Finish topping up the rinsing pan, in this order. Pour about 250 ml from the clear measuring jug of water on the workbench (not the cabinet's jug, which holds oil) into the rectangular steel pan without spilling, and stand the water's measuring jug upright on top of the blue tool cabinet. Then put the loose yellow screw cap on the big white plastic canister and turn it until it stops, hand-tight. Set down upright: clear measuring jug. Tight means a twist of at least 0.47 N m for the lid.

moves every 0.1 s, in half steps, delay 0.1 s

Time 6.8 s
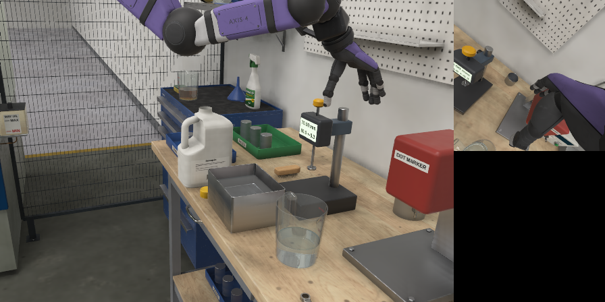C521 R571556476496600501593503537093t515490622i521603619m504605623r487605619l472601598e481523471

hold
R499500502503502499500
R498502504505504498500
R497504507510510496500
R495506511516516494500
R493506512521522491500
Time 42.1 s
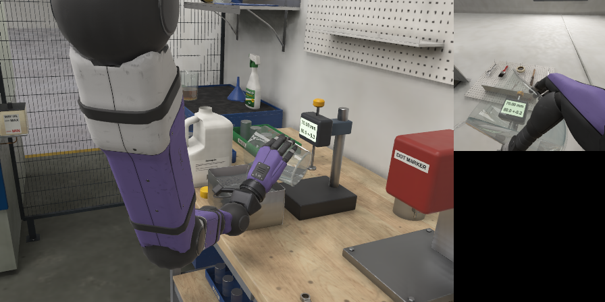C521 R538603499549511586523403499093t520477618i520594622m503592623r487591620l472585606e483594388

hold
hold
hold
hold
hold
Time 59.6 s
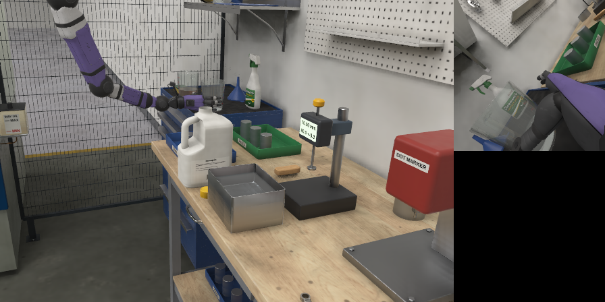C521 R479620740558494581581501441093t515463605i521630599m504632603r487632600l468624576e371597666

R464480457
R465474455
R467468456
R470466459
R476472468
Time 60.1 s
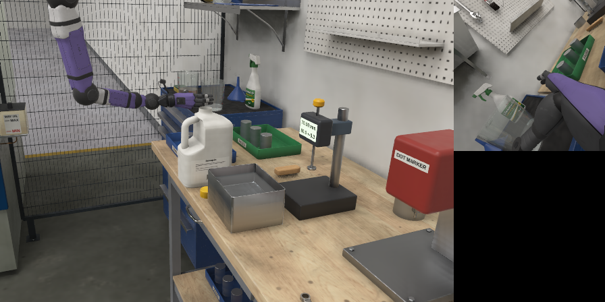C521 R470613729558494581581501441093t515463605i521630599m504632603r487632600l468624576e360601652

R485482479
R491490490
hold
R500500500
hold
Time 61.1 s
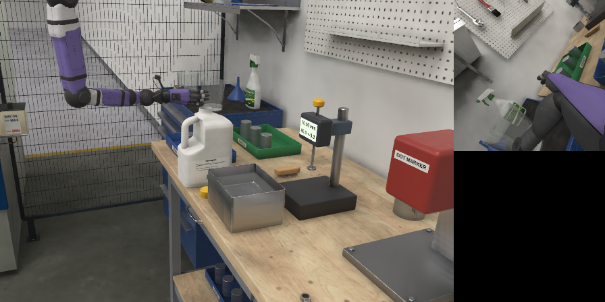C521 R466608725558493581581501441093t515463605i521630599m504632603r487632600l468624576e357598648

R500452500e499456497
R500444500e499456497
R500450500e499458497
R500456500e498458499
R500460500e500458500
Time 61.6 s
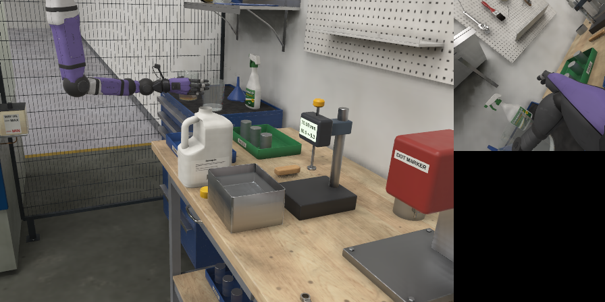C521 R466595725558493581581501441093t515463605i521630599m504632603r487632600l468624576e357587648

R500458500e500458500
R500458500e500458500
R500458500e500458500
R500458500e500458500
R500460500e500458500
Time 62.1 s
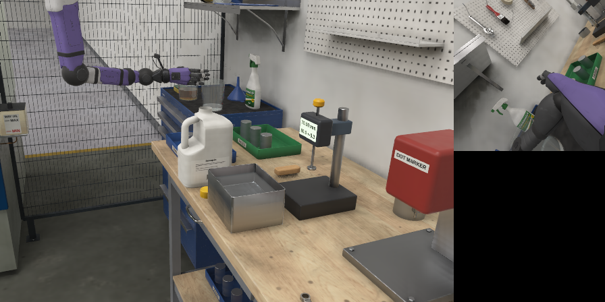C521 R466584725558493581581501441093t515463605i521630599m504632603r487632600l468624576e357576648

R500458500e500458500
R500460500e500458500
R500458500e500458500
R500462500e500458500
R500472500e502458501
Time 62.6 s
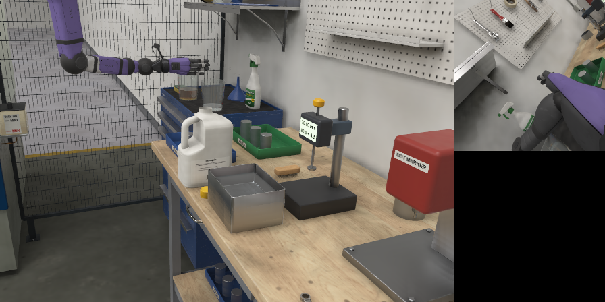C521 R466572725558493581581501441093t515463605i521630599m504632603r487632600l468624576e357564648

R500486500e502474501
hold
hold
hold
hold
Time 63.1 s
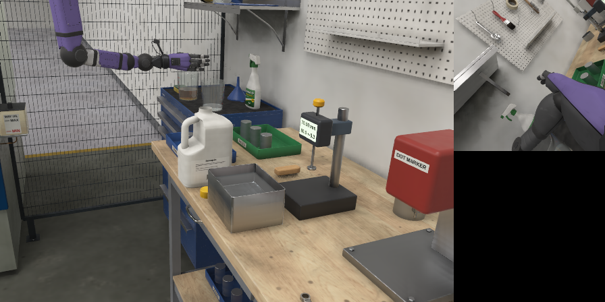C521 R466570725558493581581501441093t515463605i521630599m504632603r487632600l468624576e357561648

hold
Rt500501501i500499502
Rt500505506i500493508m500496504r500498502l500500501
Rt501515513i500480516m500488512r500496505l501496506
Rt500522514i500475517m500479517r500480516l502490513
Rt500520510i500484510m500478515r500478516l503482518
Rt502513505i500490505r500481513l503482516
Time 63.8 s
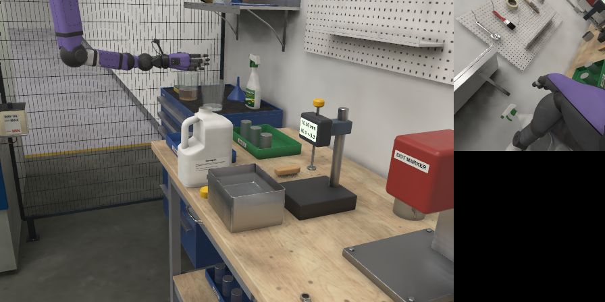C521 R466570725558493581581501441093t515485621i521607618m504610621r488613615l470611592e357561648

Rt500507502r500490506
Rt502502501
Rt501500500
Rt500500499r500499500 B500499501
Rt498501499 B499496503
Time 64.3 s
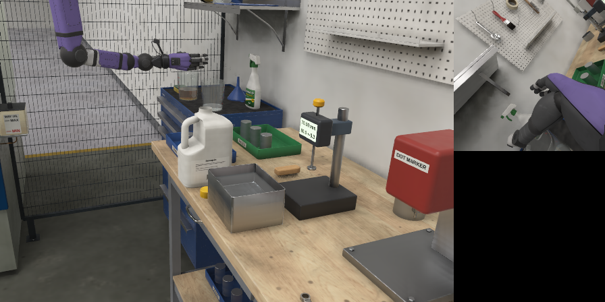C521 R466570725558493581581501442093t517489622i521603619m504606622r488606619l472602598e357561648

B498491505
Rt498500500 B496487508
B494483512
B493479515
B492474517
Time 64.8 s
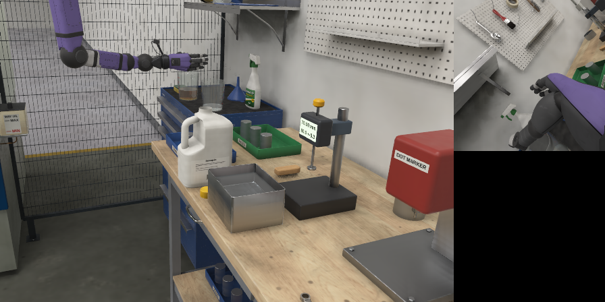C521 R467570721556493583583501444093t515490622i521603619m504606622r488606619l472602598e360561641

B490470519
B488466522
B486463525
B484459527
B481456529
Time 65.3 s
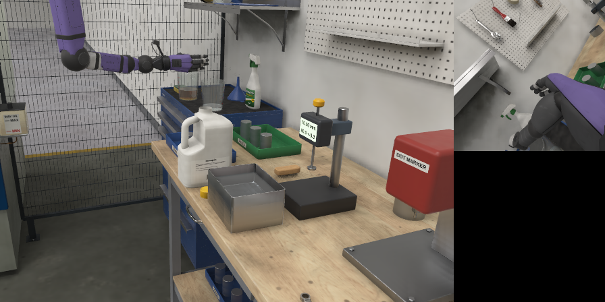C521 R467570712548493587587501452093t515490622i521603619m504606622r488606619l472602598e368561623

B479453531
B477450533
B474447535
B471445537
B468443538
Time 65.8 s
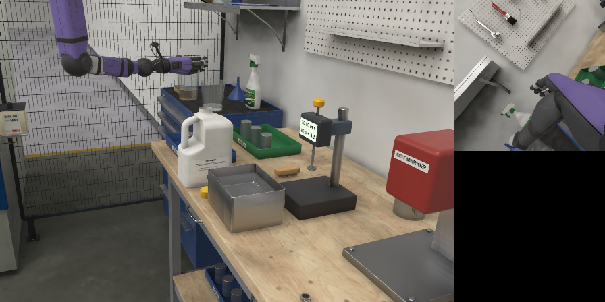C521 R466570696537493593593501463093t515490622i521603619m504606622r488606619l472602598e378561596

B465442539
B462441541
B459440542
B456440542
B454441543
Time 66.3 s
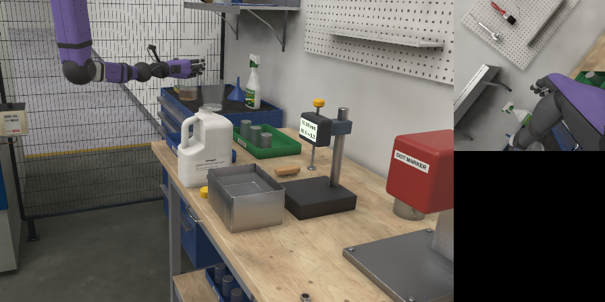C521 R463570674523493597597501477093t515490622i521603619m504606622r488606619l472602598e392561561

B452442544
B449443544
B447444543
B446446543
B445449543
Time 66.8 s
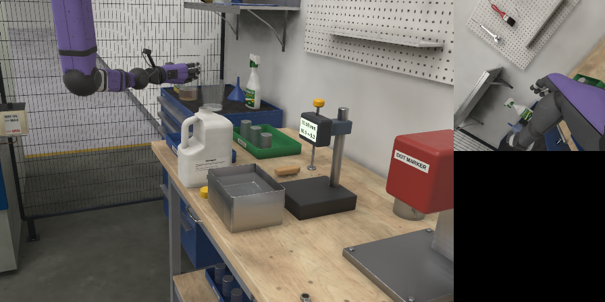C521 R459570646507493600600501493093t515490622i521603619m504606622r488606619l472602598e407561524

B444452543
B444455542
B444457541
B445460539
B445464538
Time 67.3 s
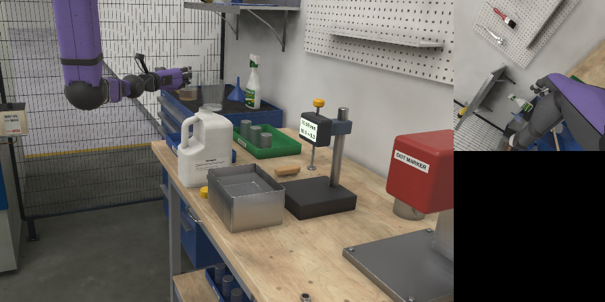C521 R453570618491493599600501509093t515490622i521603619m504606622r488606619l472602598e421561489

R500500500 B447467537
B449470535
B451473533
B454476532
B457479530
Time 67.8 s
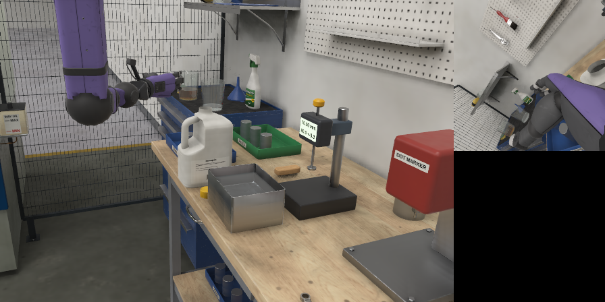C521 R448570592479493597598501522093t515490622i521603619m504606622r488606619l472602598e432561460

B460482527
B463484525
B467486523
B471488520
B474491517
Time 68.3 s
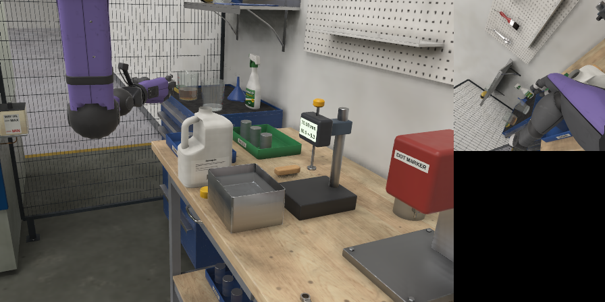C521 R443570573470493595595501530093t515490622i521603619m504606622r488606619l472602598e439561440

B478493514
B483494512
B487495509
B491497506
B495499503
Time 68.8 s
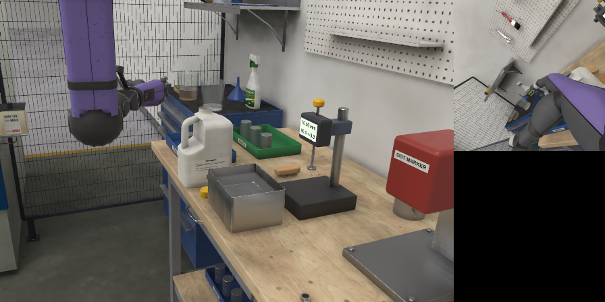C521 R441570565466493594594501534093t515490622i521603619m504606622r488606619l472602598e443561432

hold
hold
hold
hold
R499500508497498497500t500505500i500497501m500495500r500495500l500497502
R499498517493496495500t500513500i500489503m500487500r500487500l500491505
